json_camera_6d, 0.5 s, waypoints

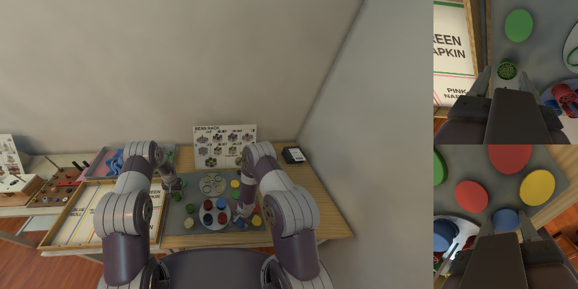R 128 401 803, 0 73 69, 80 41 -43, 55. L -233 276 869, 0 72 69, 100 2 -2, 62. Base. Camera 867, 0 -72 -69
{"right": {"position": [0.128, 0.401, 0.803], "rotation": [0.597, -0.553, 0.581, 0.803, 0.409, -0.434], "gripper": 0.055}, "left": {"position": [-0.233, 0.276, 0.869], "rotation": [0.029, -0.691, 0.722, 1.000, 0.022, -0.019], "gripper": 0.062}, "base": [0.000, 0.000, 0.000]}

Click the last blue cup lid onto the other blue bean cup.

{"right": {"position": [0.104, 0.363, 0.765], "rotation": [0.596, -0.554, 0.581, 0.803, 0.410, -0.433], "gripper": 0.045}, "left": {"position": [-0.233, 0.276, 0.868], "rotation": [0.029, -0.692, 0.721, 1.000, 0.022, -0.019], "gripper": 0.062}, "base": [0.000, 0.000, 0.000]}
